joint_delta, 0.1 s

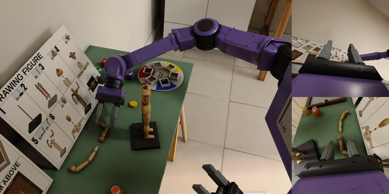R joints 89 45 72 62 140 65 -105, 656 -206 45, 21 79 -57, 97 -26 0, 40. L joints 65 47 58 129 -134 114 88, 370 75 154, 64 -33 69, -52 -85 8, 52. Torso joints 605. Base. Camera 527 435 807, -2 -71 -71, -100 2 0

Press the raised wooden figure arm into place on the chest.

R472473508480511478495500 L500500500500500500501500 B500500500
